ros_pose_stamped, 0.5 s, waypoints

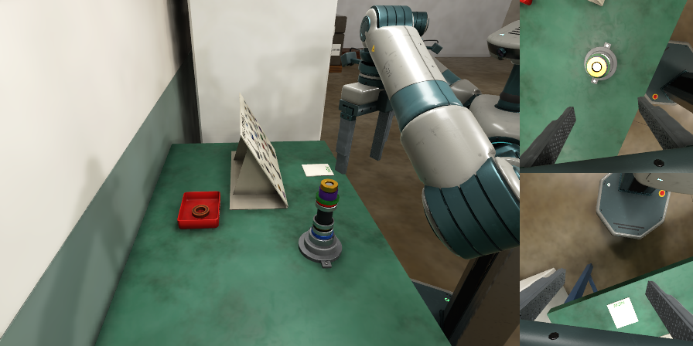R 339 -155 273, 0 0 -100, 0 100 0, 128. L 372 377 304, 0 0 -100, -52 -86 0, 100. Base. Camera 321 998 616, 36 -78 -51, -90 -43 1
right_pose: {position: {x: 0.3387, y: -0.1554, z: 0.2729}, orientation: {x: 0.000, y: -1.000, z: 0.001, w: 0.001}}
right_gripper: {position: 0.1280}
left_pose: {position: {x: 0.3720, y: 0.3770, z: 0.3036}, orientation: {x: 0.963, y: -0.268, z: 0.000, w: 0.001}}
left_gripper: {position: 0.0997}
base: {forward: 0.0000, left: 0.0000, turn_left: 0.000}

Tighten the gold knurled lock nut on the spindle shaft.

finished: true
